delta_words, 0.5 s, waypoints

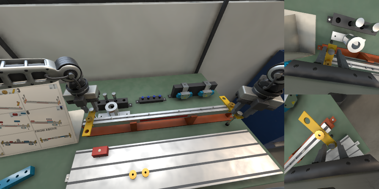R 421 393 272, 0 100 1, 92 0 -39, 33. L -224 394 290, 0 100 2, 99 0 12, 33. Base. Head -7 46. Camera 505, 0 72 70, 100 0 0

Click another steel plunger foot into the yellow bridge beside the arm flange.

R right 0 L right 1 up 21 away 1 tipaway 0 B500500500
